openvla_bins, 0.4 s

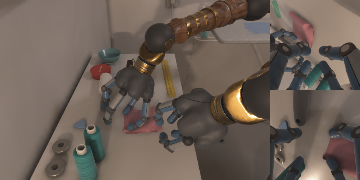R -56 84 696, -44 80 41, 78 57 -28, 86, tips 0 -52 179, 53 0 178, 0 54 179, -52 0 179. L 91 100 563, -43 33 84, 78 61 16, 32, tips 0 26 179, 26 0 179, 0 -26 179, -26 0 179. Camera 504, -3 -82 -58

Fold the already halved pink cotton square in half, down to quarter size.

127 128 125 128 128 128 129 128 125 128 132 128 128 128 131 128 125 128 128 128 128 128 128 128 128 41 128 128 128 128 128 128 128 128 128 128 128 128
